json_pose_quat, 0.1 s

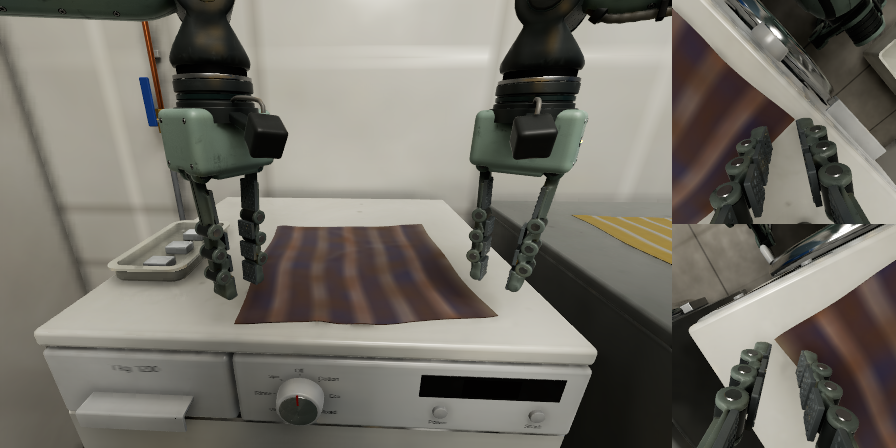R 464 -162 63, 0 0 -100, 62 79 0, 24. L 436 121 64, 0 0 -100, -85 53 0, 24. Camera 161 4 224, 93 4 -35, 5 -100 0
{"right": {"position": [0.464, -0.162, 0.063], "rotation": [0.001, -0.326, -0.945, 0.002], "gripper": 0.024}, "left": {"position": [0.436, 0.121, 0.064], "rotation": [0.001, 0.485, -0.874, -0.001], "gripper": 0.024}}

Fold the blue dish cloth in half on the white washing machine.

{"right": {"position": [0.464, -0.163, 0.049], "rotation": [0.001, -0.346, -0.938, 0.002]}, "left": {"position": [0.436, 0.120, 0.049], "rotation": [0.001, 0.427, -0.904, -0.001]}}
